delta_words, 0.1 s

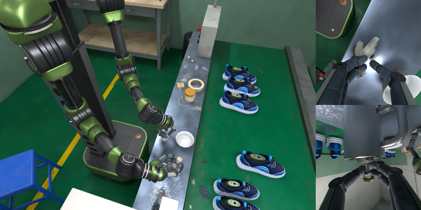R 75 809 338, 78 39 48, -52 0 85, 7, tips 0 -14 145, 12 8 146, -12 11 147. L 42 912 549, 12 99 2, 98 -12 15, 4, tips 0 11 145, 12 -10 146, -12 -10 147. Camera 1680, -1 77 64, 100 1 0

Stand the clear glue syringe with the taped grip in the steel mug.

R down 3 close 7t500507497i500494497m500491497 L down 1 open 1t500500500i500499501m500500500
